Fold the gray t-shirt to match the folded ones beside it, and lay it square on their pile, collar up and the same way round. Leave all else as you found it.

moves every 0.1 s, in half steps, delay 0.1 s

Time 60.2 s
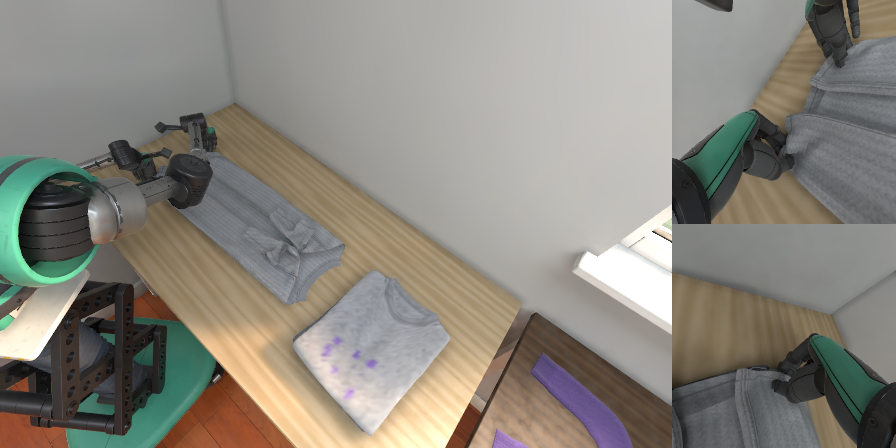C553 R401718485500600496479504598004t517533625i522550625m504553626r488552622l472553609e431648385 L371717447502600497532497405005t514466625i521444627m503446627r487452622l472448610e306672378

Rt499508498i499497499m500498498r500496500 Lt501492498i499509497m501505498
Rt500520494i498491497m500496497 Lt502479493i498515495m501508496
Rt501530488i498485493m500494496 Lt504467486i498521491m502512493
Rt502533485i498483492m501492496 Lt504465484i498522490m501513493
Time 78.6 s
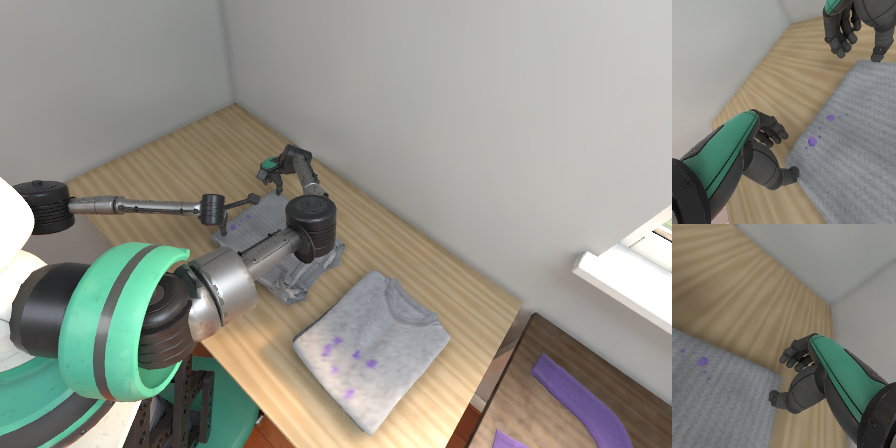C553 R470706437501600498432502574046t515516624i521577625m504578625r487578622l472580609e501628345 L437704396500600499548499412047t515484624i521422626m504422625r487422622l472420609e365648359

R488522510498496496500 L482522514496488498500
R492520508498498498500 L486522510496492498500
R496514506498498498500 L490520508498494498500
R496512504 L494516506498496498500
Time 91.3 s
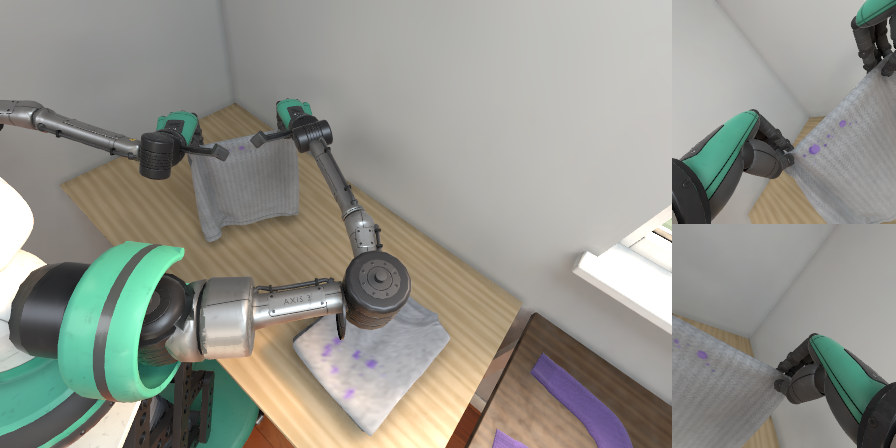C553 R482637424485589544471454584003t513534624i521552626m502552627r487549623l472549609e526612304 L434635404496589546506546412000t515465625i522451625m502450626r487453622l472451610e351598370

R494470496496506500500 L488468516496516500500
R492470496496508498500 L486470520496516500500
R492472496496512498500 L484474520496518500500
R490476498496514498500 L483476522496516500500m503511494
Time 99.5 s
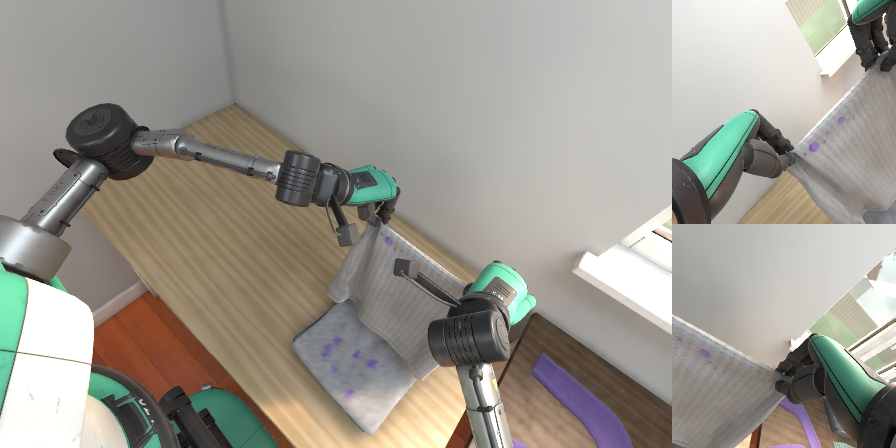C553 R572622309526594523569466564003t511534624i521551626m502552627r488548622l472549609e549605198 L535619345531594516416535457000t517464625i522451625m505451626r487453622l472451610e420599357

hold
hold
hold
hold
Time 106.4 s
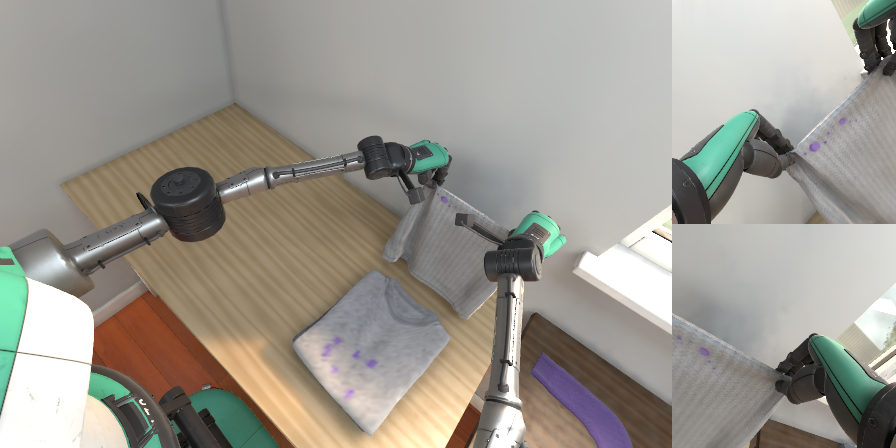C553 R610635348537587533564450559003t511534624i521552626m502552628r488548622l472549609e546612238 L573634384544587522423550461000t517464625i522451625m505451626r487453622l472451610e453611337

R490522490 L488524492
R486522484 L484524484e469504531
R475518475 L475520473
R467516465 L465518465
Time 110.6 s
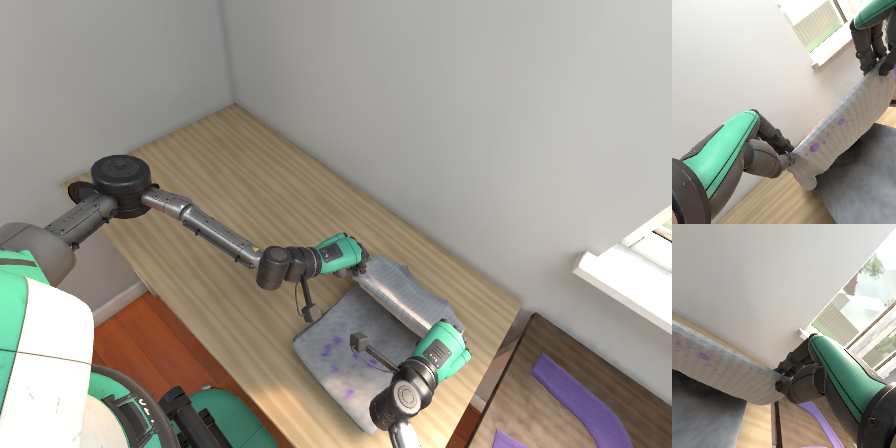C553 R566665302539584536562446557003t511534624i521551626m502552628r488548622l472549609e546623186 L529664338547585524425553462000t517464625i522451625m505451626r487453622l472451610e412630359

R457558455502500496500 L455556453502502496500
R457562455502500496500e489508478 L455562453502502496500e480536492
R457566455502500496500 L455566455502500496500e484536490
R457566457504500496500 L457566455502500496500e484538488
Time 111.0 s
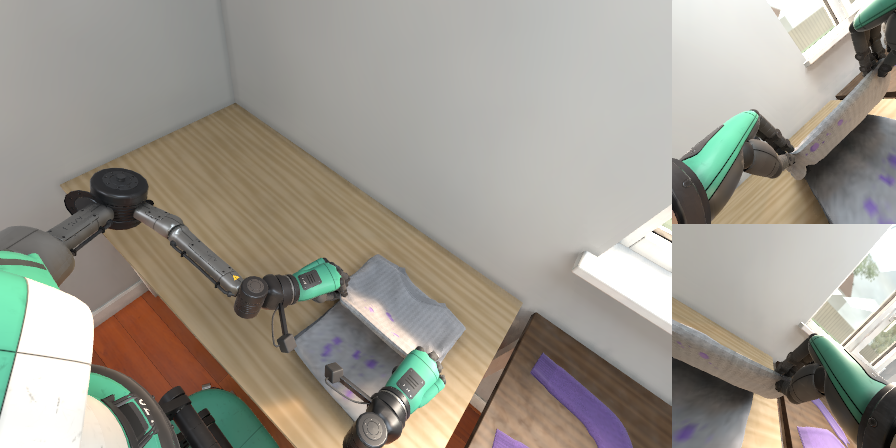C553 R557677293542583538560444556003t511534624i521552626m502553628r488548622l472549609e543625181 L520676329550583525426556463000t517464625i522451625m505451626r487453622l472451610e407638357

R459568459 L459566457502500496500e484542486
R465564463502500496500 L463564461502500496500e486540484
R469560467502500496500 L467560465502500496500e488536484
R471556469 L471556469e490532484
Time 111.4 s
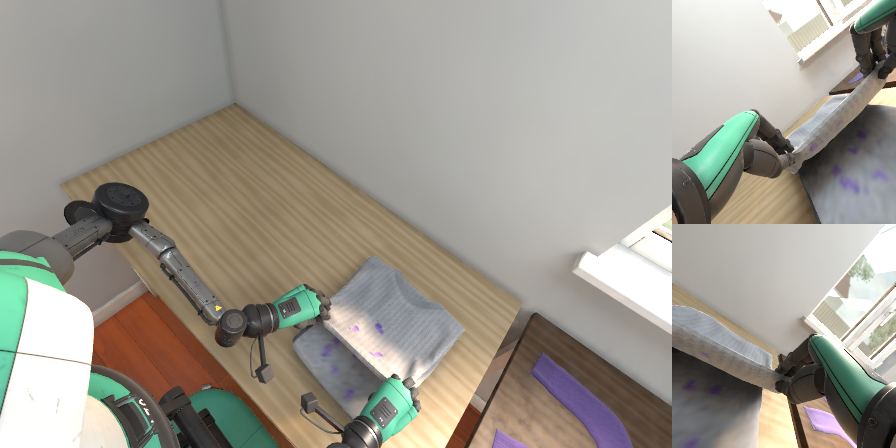C553 R550689286543581540559441555003t511534624i521552626m502553628r488548622l472549609e541629179 L513688322552581527428559463000t517464625i522451625m505451626r487453622l472451610e405646353

R475550473502500498500 L473550473502502498500e492528486
R479544477504500498500 L477544477502500496500e492526488
R482536482 L480536482502500496500e494520488
R484528486502500498500 L484528484
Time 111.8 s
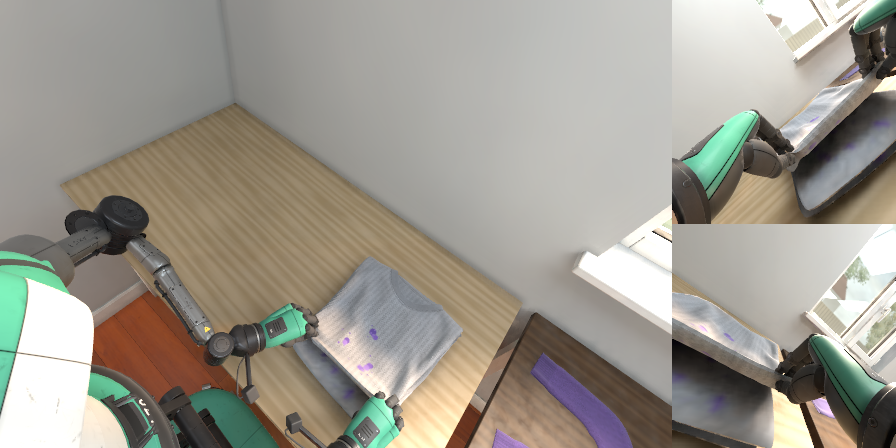C553 R545699281544579542558439554002t511535624i521552626m502553628r488548622l472549609e540633180 L508698317554579528429561464000t517464625i522451625m505451626r487453622l472451610e403652351

R488522488 L488520488502500498500
R490516490502500498500 L490516490
R494510492 L492512492500500498500
R494508494500502498500 L492510494
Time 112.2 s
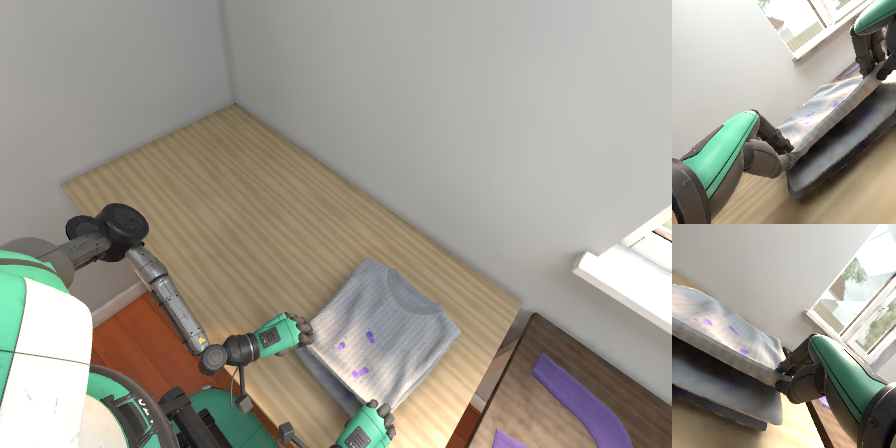C553 R543703278545578543557438553002t511535624i521552626m502553628r488548622l472549609e540635180 L506702314556578528430563465000t517464625i522451625m505451626r487453622l472451610e403654349

R496506496
hold
hold
hold
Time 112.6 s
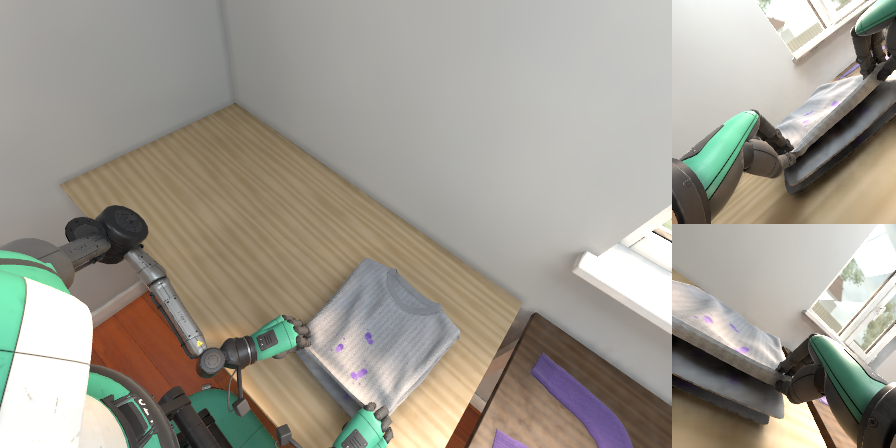C553 R542704278546578542557437553002t511535624i521552626m502553628r488548622l472549609e540636181 L505703314556578528431563464000t517464625i522451625m505451626r487453622l472451610e402654349

R500498500
hold
hold
R500500502
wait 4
R498498498
R498500496 L498500498500502500500
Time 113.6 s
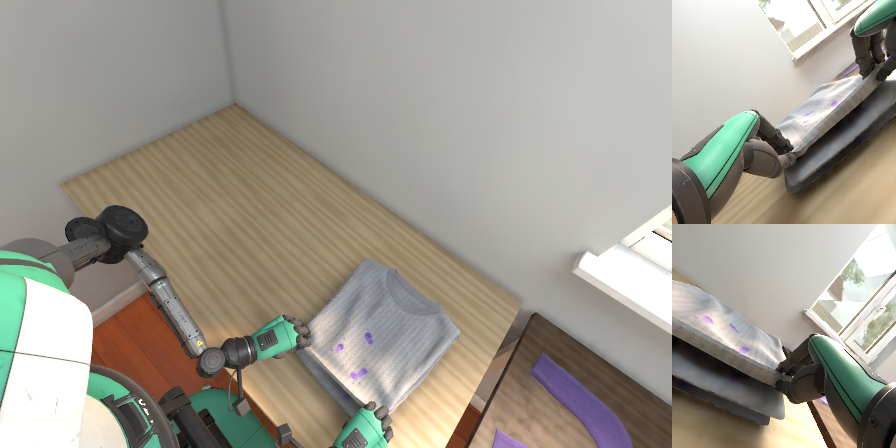C553 R542704278546578542557437553002t511535624i521552626m502553628r488548622l472549609e540636181 L505703314556578528431563464000t517464625i522451625m505451626r487453622l472451610e402654349

R496502494502502500500 L498502498
R494502494 L496502498500504500500
R490504492500504498500 L496504496500504500500
R490506490500504498500 L494506494500504498500
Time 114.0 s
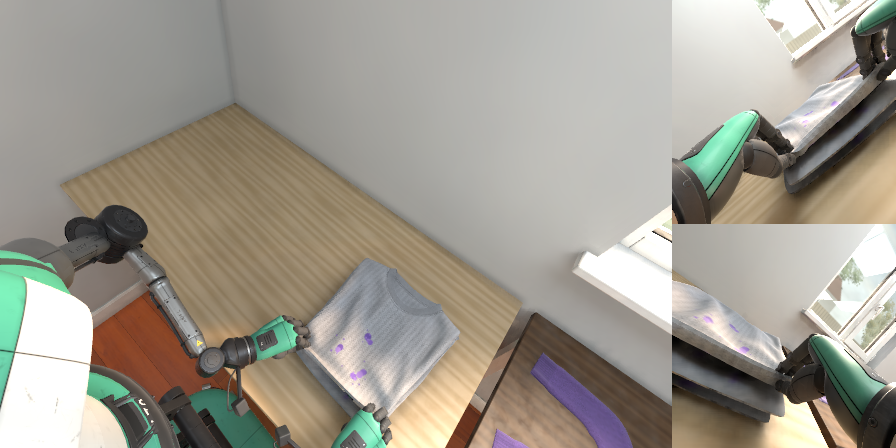C553 R542705277547578542558437552002t511535624i521552626m502553628r488548622l472549609e540637181 L505703314556578527430563466000t517464625i522451625m505451626r487453622l472451610e402654349

R488508490500504498500 L492510494500504498500
R490508490 L492510494
R492508492502502500500 L492510494502502500500
R494508494502502500500 L494510496
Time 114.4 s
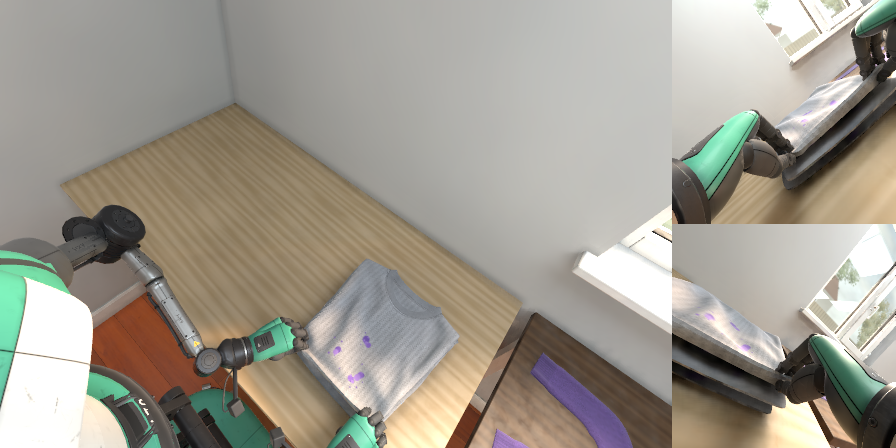C553 R539706275549577542558436550003t511534624i521552626m502553628r488547622l472549609e539638181 L504705312558577527430564468000t517464625i522451625m505451627r487453622l472451610e401655349

R494508496 L494510496500502500500
hold
R498504498 L496508498
hold
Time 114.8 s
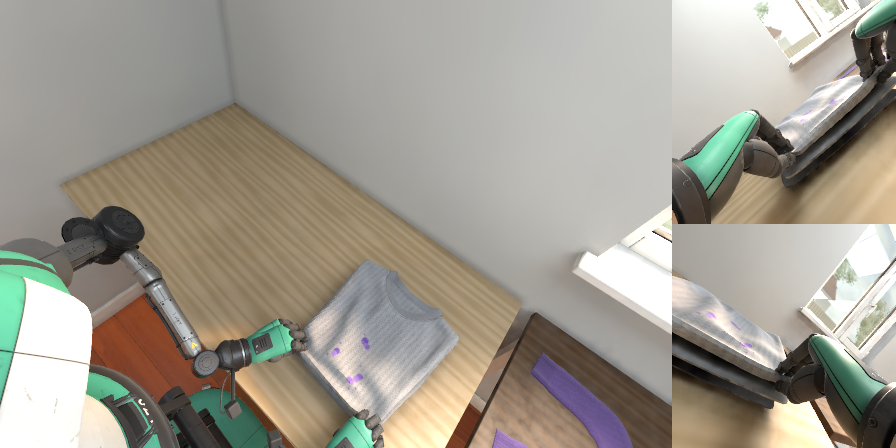C553 R539707275549576542558435549003t511534624i521552626m502553628r488547622l472549609e539639182 L503705312559576527430565469000t517464625i522451625m505450627r487453622l472451610e400655349

hold
hold
R500498498t507529488i498483492m503490494r500499499l499503500 L498504498t502472487i498515493m500508495r500497500l500497500
R498494498t505510496i500501499m501506498r499510501l498512502 L498500498t500490496i499498500m499493499r499486502l498488502
R498494496t503487500i500522501m501517498r498529502l499525501 L496498496t499513500i500477502m499477499r499475502l498475501
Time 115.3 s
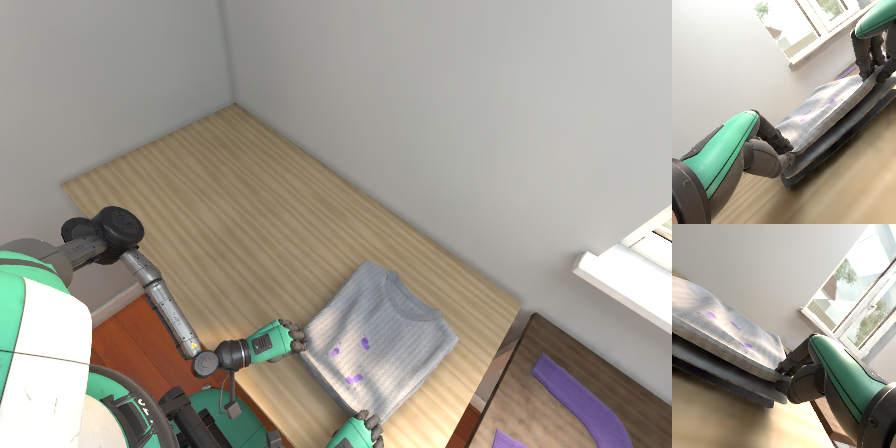C553 R538707274549577542558436550004t512535624i522553626m503555627r487550622l471553610e539639181 L503705312559576526430564469000t515463624i519448626m504448626r487449622l472447610e400655349

R496494496t503479500i500528500m501523499r500526500l500526500 L494496496t499523500i502471500m500475500r500476500l500474500
R494494494t502475500i498524498m501518498 L492494494t499528501i501475498m501480499r501480498
R492494492t501486500i499512498m501513499r502508498l501509499 L492494494t499522500i500487498m500488499e502498502
R490494490t500496500i499503499m500505499r501506499l502506499 L492494492t500507500i500497499m500495499l501494499e502498502
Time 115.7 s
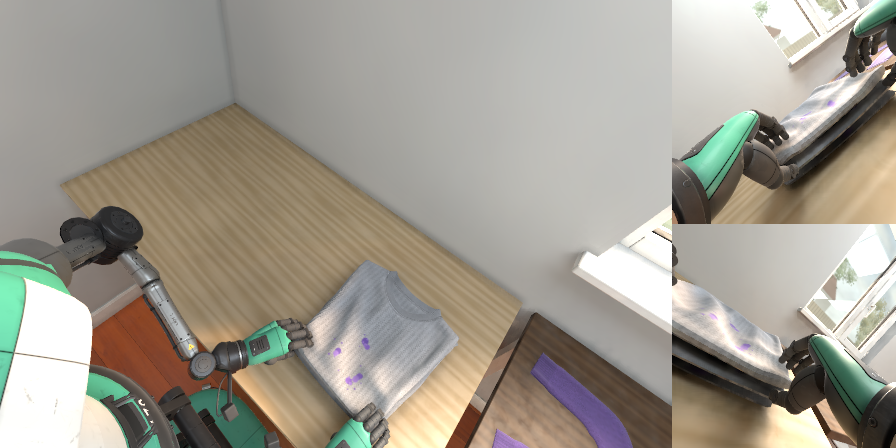C553 R537706273549577542558436550052t515513624i521580625m504578625r488576622l471579610e539638180 L501704310559577526430564469053t515489624i521420625m504422625r487421622l472422610e400655349

R488494490i500499500 L490494490t500499500l501496499
R488494488 L486494486
R486494488496500502500 L486494486498500504500
R488494488494500506500 L488494488496500508500t500499500
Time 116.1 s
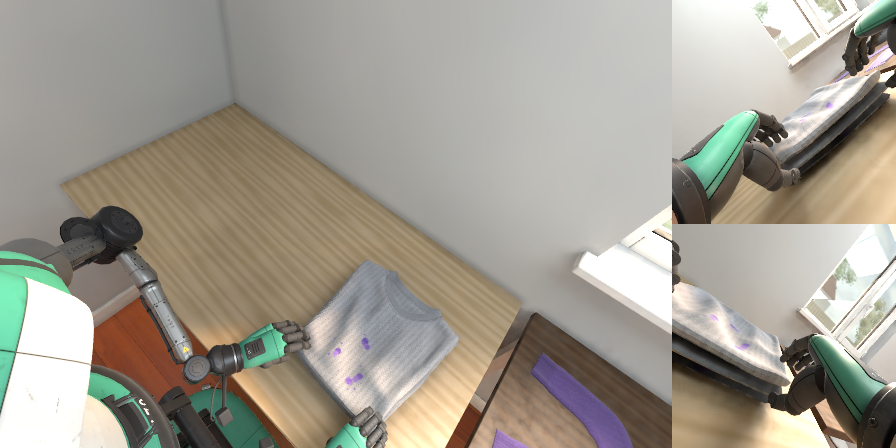C553 R535705270549577541559437550050t515514624i521579625m504579625r488580622l473582609e538638179 L499703308558577526429563468051t515487624i521420625m504420625r487420622l472418609e399655349

R492492492494500508500 L492490492496500510500
R498488496492500510500 L498486498496498512500
R502482500490500512500 L502482502494498514500
R510476502488500516500 L506476508492498516500
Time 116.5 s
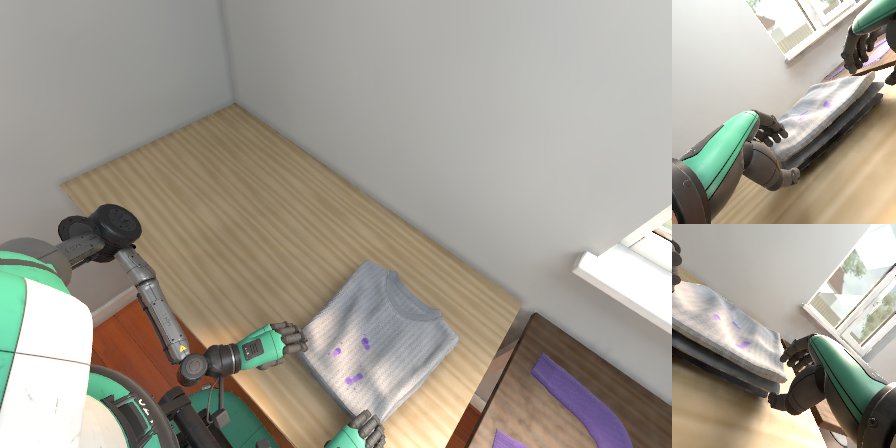C553 R534702269543583536563444554050t515514624i521579625m504579625r488580622l473582609e538634176 L498701307551583523425556465051t515486624i521420625m504420625r487420622l472418609e399653350

R516470508486500518500 L508470516492496520500
R528464515484500520500 L515462530489492522500e518466520
R540458521484500520500 L523458541487490524500e523458523
R551450527481500522500 L531452553487488526500
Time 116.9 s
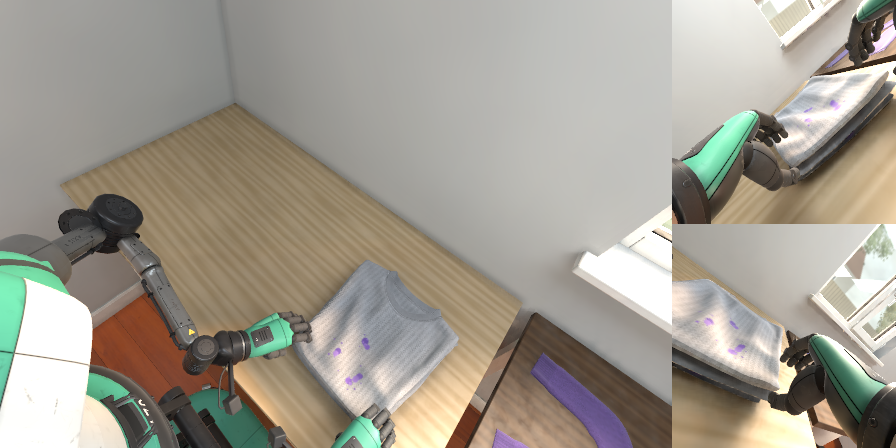C553 R539696272532591526570459559050t515514624i521579625m504579625r488580622l473582609e538626173 L500695312537591519419541458051t515486624i521420625m504420625r487420622l472418609e402647353

R561446533481500524500 L537446563485486528500
R567442538481500524500 L538442571485486528500
R571440538481500524500 L540440573483486526500
R569440540481500522500 L540440573483486524500e532450513
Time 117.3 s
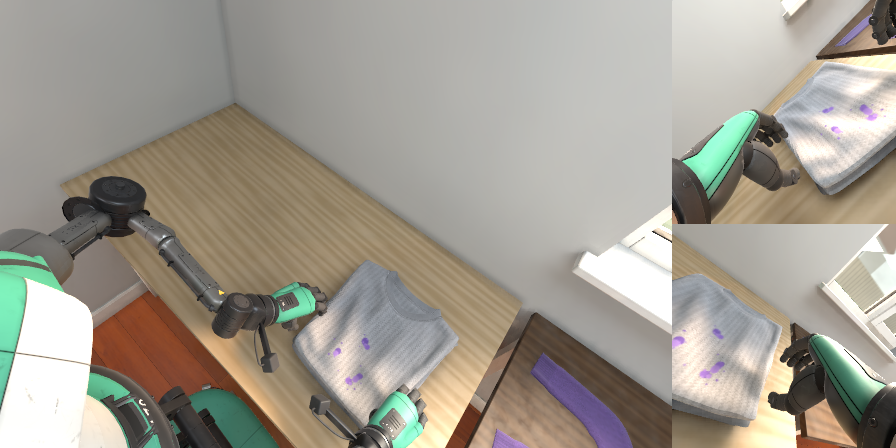C553 R554683279514598512575481564050t515514624i521579625m504579625r488580622l473582609e540621174 L508682327515598510418518446051t515486624i521420625m504420625r487420622l472418609e408638357

R567444538483500522500 L538442571486484520500e534454509
R561450533486500518500 L534448565488486518500e532464505
R551456527488500514500e519488538 L529456555490490514500e528472503
R538466521492500510500 L521466543492492510500
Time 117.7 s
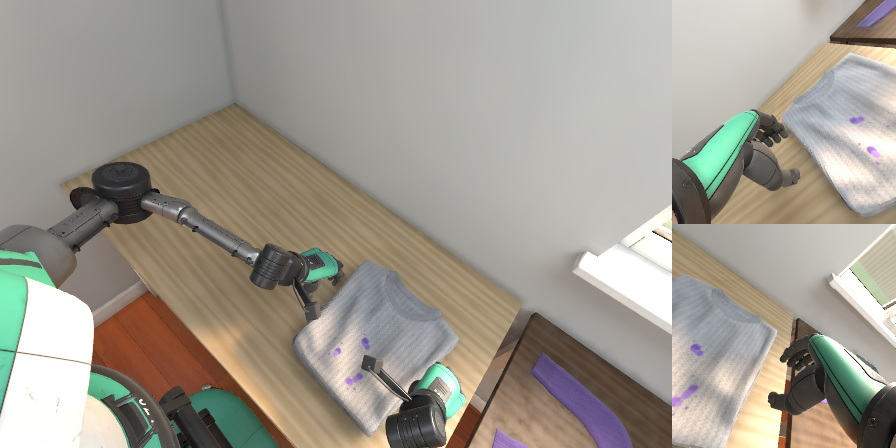C553 R565674286503600502576497565050t515514624i521579625m504579625r488580622l473582609e544619182 L514672339503600502421503438051t515486624i521420625m504420625r487420622l472418609e414630358

R526474515494500508500 L515476528494494508500
R512488506 L508486514
R504494502
hold
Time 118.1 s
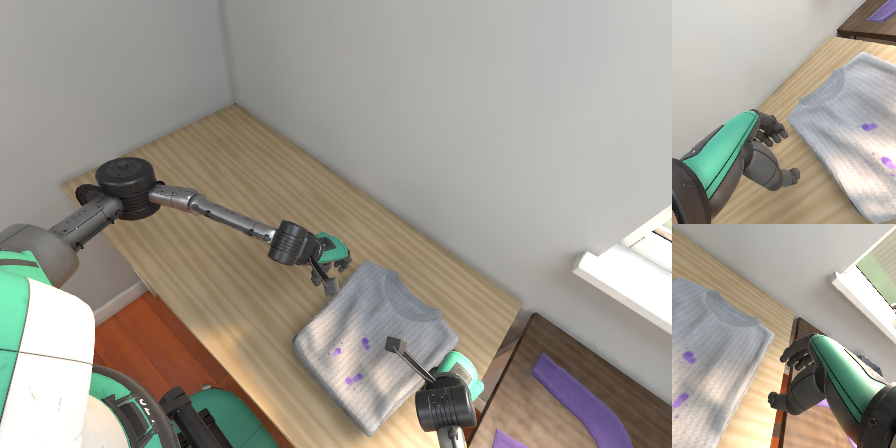C553 R568671287500600500576500565050t515514624i521579625m504579625r488580622l473582609e546618185 L516670342500600499422499437051t515486624i521420625m504420625r487420622l472418609e416628358

hold
hold
hold
R500502500 L500502502
hold
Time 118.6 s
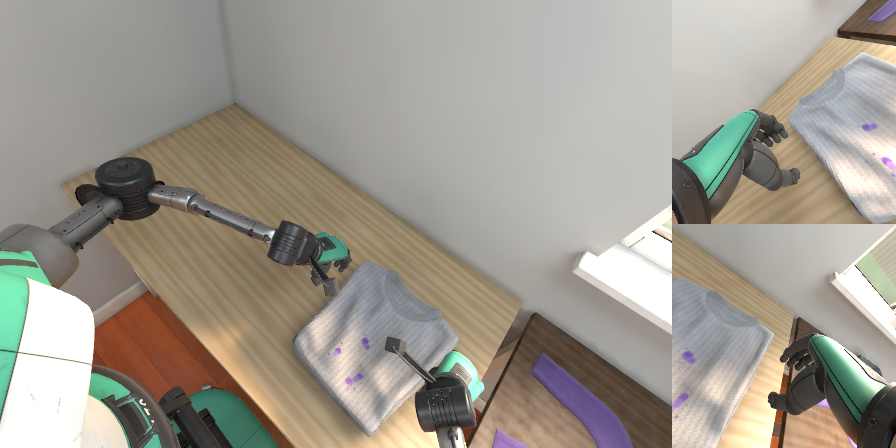C553 R568671287500600500576500565050t515514624i521579625m504579625r488580622l473582609e546618185 L516670342500600500422500437051t515486624i521420625m504420625r487420622l472418609e416628358

hold
R500500500 L500500500
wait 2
R504500500500498500500 L500500504500502500500
R508502502500496500500 L502500508500504500500
R512502502500494500500 L502500510500506500500
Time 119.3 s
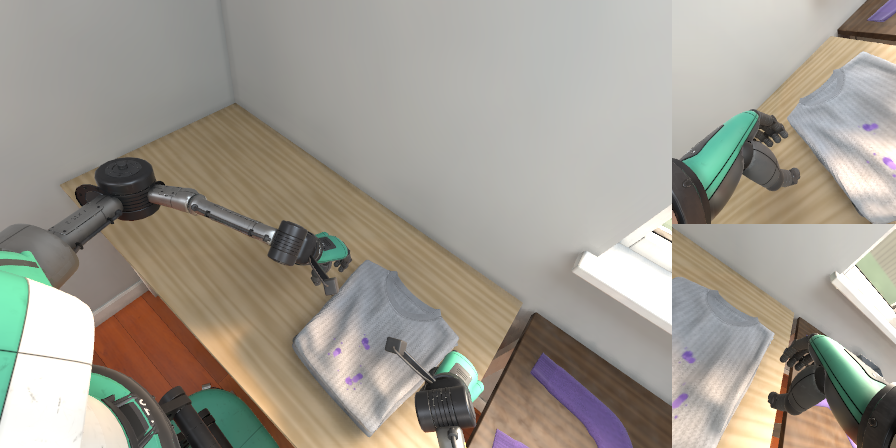C553 R568672287500600500576500565050t515514624i521579625m504579625r488580622l473582609e546618185 L516671343500600500422500438051t515486624i521420625m504420625r487420622l472418609e416628358

R514502504500492500500 L502502512500508500500
R520502504502490500500 L502502516500510498500
R524504507502488498500 L504502520500512498500
R528506509502484498500 L505504524500514498500
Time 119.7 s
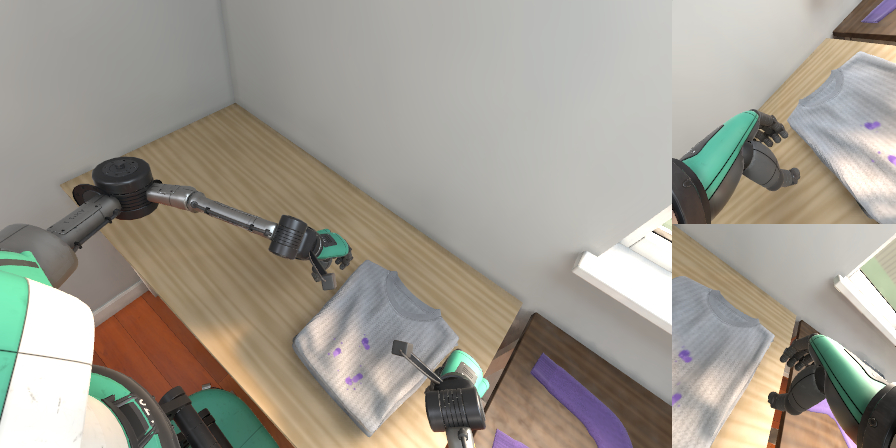C553 R573673288500600500571499571050t515514624i521579625m504579625r488580622l473582609e546618185 L516671346500600500417500444051t515486624i521420625m504420625r487420622l472418609e414628359

R532508511500482498500 L505506528502516500500
R538510511502480500500 L505508532502520498500
R542510513502476500500 L507508536500524498500
R544512513502474498500 L507510538500526498500
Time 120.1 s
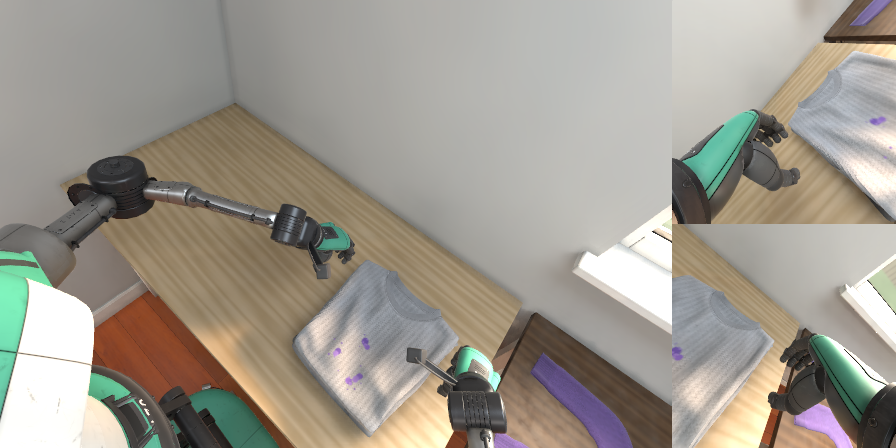C553 R579674290500600501561499579050t515514624i521579625m504579625r488580622l473582609e546619187 L518672352501600501411501454051t515486624i521420625m504420625r487420622l472418609e411628359

R544514515502472498500 L509512540500528498500
R544516515504468498500 L509516542500530496500
R544516517504466496500 L511516544500532496500
R540516519504466496500 L511518542502534496500e502500498
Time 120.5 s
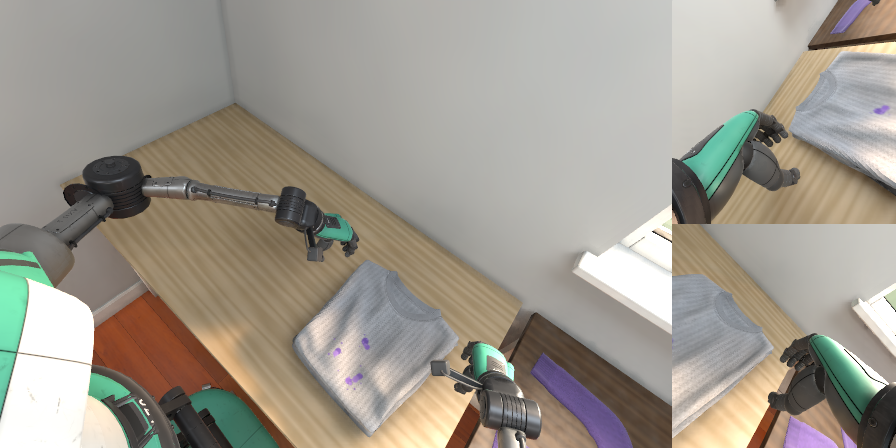C553 R589678294501600503540497592050t515514624i521579625m504579625r488580622l473582609e548621192 L520676361502600500403502476051t515486624i521420625m504420625r487420622l472418609e410629359

R536518519504466498500 L513518540502534494500
R534516517506466498500 L511518538500534494500
R532520515506466498500 L511522536500532494500
R530518517506468498500 L511522532500530494500
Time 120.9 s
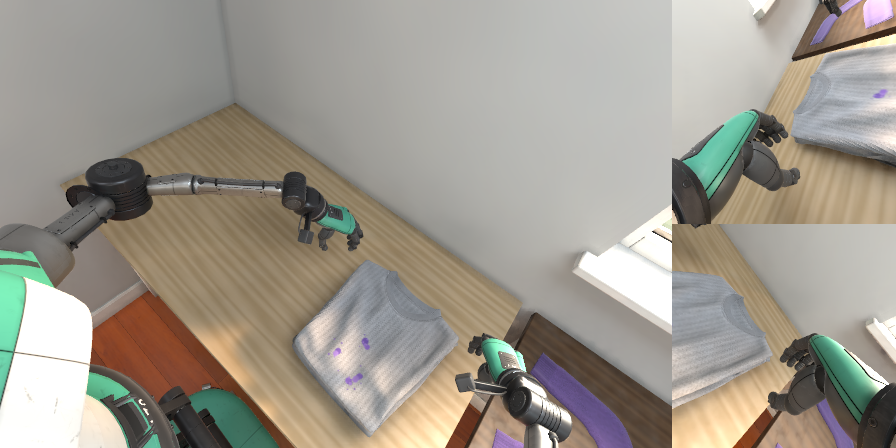C553 R595681297501600506520494598050t515514624i521579625m504579625r488580622l473582609e549625200 L523679368505600500400505497051t515486624i521420625m504420625r487420622l472418609e413631358

R526518515506470498500 L509522530500530494500
R522516513506472498500 L507520526500528494500
R518516510506474498500 L507520522500524494500
R514514510504478498500 L506518518500522494500
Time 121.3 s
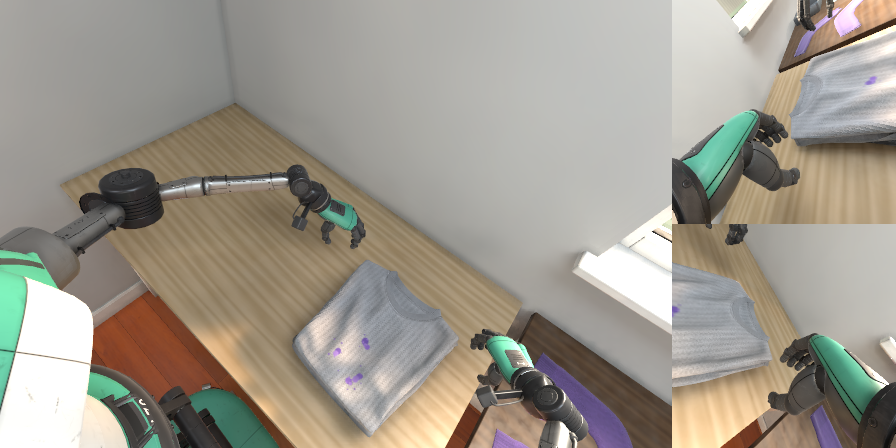C553 R600685301499599511499489599050t515514624i521579625m504579625r488580622l473582609e549629210 L525684374509600498402510518051t515486624i521420625m504420625r487420622l472418609e418634356

R512512508504480500500 L506518516500520494500
R508510508504484500500 L506514514500516496500
R506508506502486500500 L504512510500512498500
R504506504502490500500 L502510506500510498500
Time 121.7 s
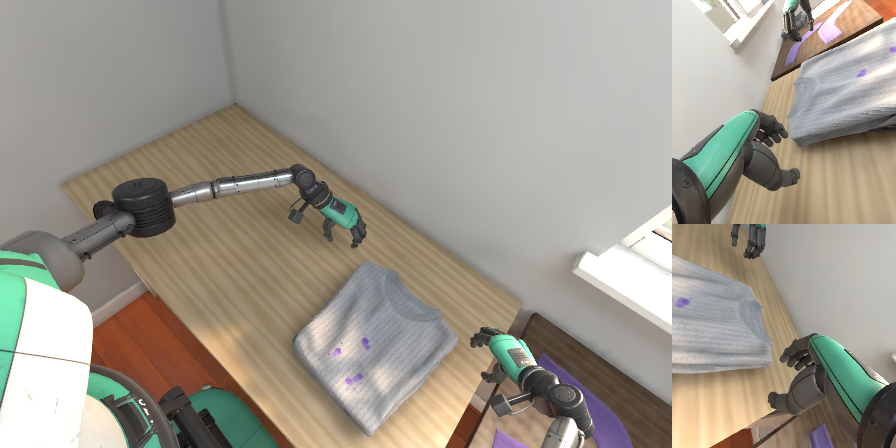C553 R603688303498599513485486598050t515514624i521579625m504579625r488580622l473582609e548631219 L526688377512599495406513531051t515486624i521420625m504420625r487420622l472418609e424636353

R504504502502492500500 L502508504500508496500
R502504502502492500500 L502506504500506498500
R500502504 L502504504500506500500
R500502502
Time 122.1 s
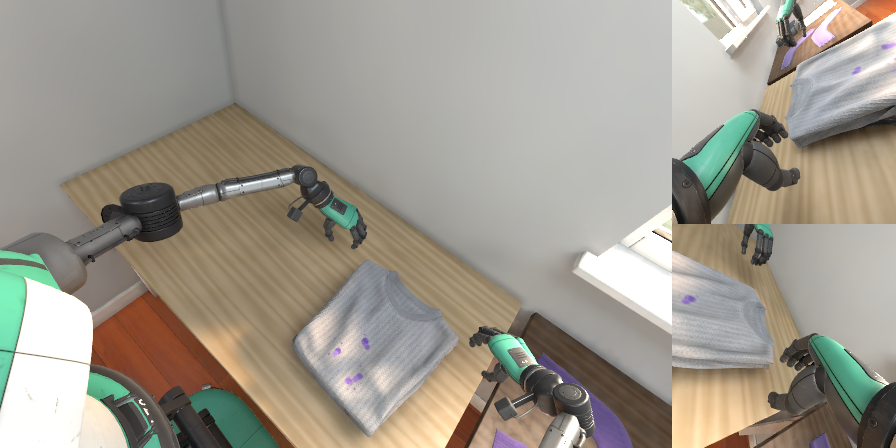C553 R603689303497599515479485597050t515514624i521579625m504579625r488580622l473582609e547631225 L527689378513599494408515536051t515486624i521420625m504420625r487420622l472418609e427637352

hold
hold
L498500500
hold
R500498500500498500500
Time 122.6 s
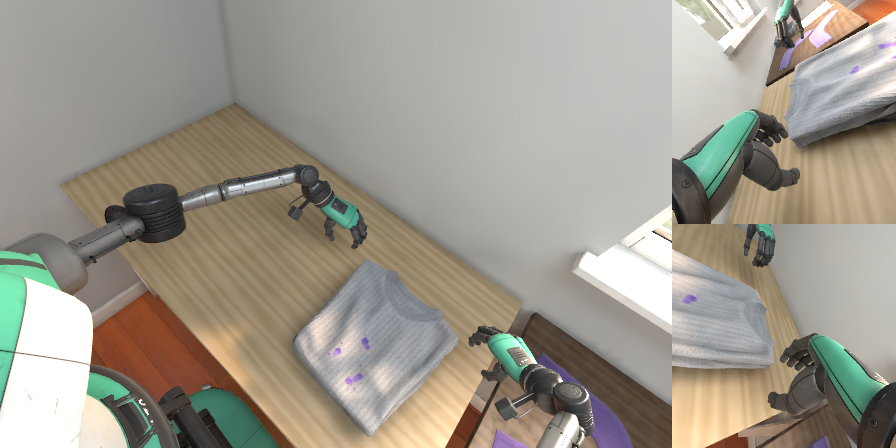C553 R603689303497599515480485597050t515514624i521579625m504579625r488580622l473582609e547631225 L527689378513599494408515537051t515486624i521420625m504420625r487420622l472418609e427637351

Lt504498501i500496500
Lt530482498i501484499m500488502r500495500l500499500
Lt550460486i503456488m500462500r499483500l497492498
Lt550440468i505447477m500441488r497460494l492477491
